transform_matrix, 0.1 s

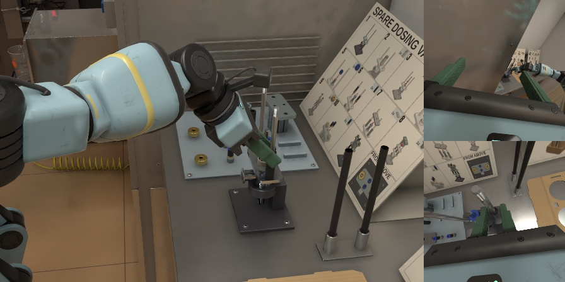R 551 -457 153, 65 -14 -75, -21 -98 0, 24. L 332 211 547, 70 -70 -14, -70 -71 7, 110. Base. Camera 210 -1063 646, 30 77 -56, 93 -35 2
right matrix: 0.729 -0.212 0.650 0.551 -0.157 -0.977 -0.142 -0.457 0.666 0.002 -0.746 0.153; gripper: 0.024
left matrix: 0.145 -0.697 0.703 0.332 -0.050 -0.714 -0.698 0.211 0.988 0.066 -0.138 0.547; gripper: 0.110
base: 0.000 0.000 0.000

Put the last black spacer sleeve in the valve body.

right matrix: 0.729 -0.212 0.651 0.546 -0.157 -0.977 -0.143 -0.456 0.666 0.002 -0.746 0.156
